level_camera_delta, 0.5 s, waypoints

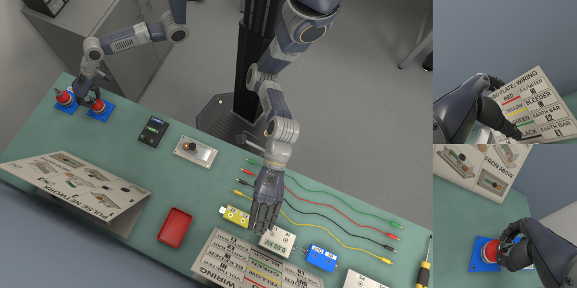R -520 1089 590, 0 100 0, -72 0 -69, 27, tips 15 26 124, 24 68 125, 6 68 125, -10 40 66, -22 39 60. L 96 858 114, -13 87 -48, 22 50 84, 96, tips 15 12 123, 21 -106 124, 4 -106 125, -13 -107 122, -28 -104 102. Base. Camera 1181, -2 94 34, 100 2 0

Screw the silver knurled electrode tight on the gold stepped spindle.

R500500499500500500477t502520495i499490498m500489497r500500498l501500498 L500500500500501500500t500500500m500500500 B500500500
